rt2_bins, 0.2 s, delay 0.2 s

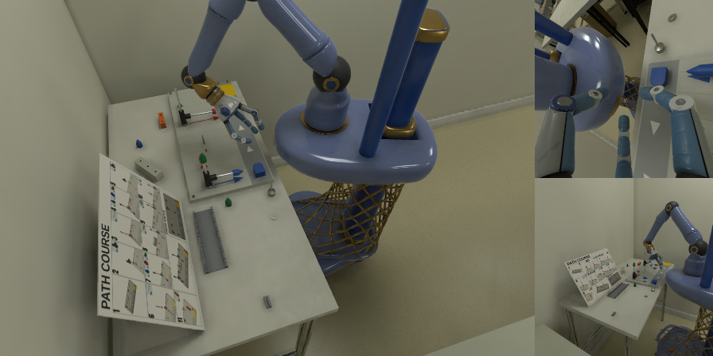R 293 76 135, -73 29 -62, 63 -6 -78, 50, tips 0 -33 147, 29 17 147, -29 17 147. Base. Camera 207 883 868, 4 -64 -77, -100 -4 -1

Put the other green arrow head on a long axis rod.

0 128 150 125 161 117 199 165 128 128 128 128 128 128 128 128 128 128 128 128
